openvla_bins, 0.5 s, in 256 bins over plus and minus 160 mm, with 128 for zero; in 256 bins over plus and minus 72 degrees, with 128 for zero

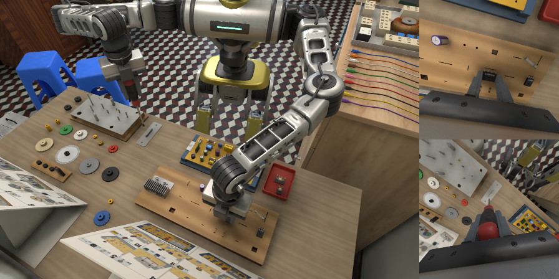R -231 -139 750, 3 63 77, 91 -33 24, 29. L 44 204 672, 3 64 77, 90 32 -30, 29. Base. Camera 673, -2 -64 -77

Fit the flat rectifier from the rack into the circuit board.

128 128 128 128 128 128 1 128 126 126 128 128 128 0 128 128 128
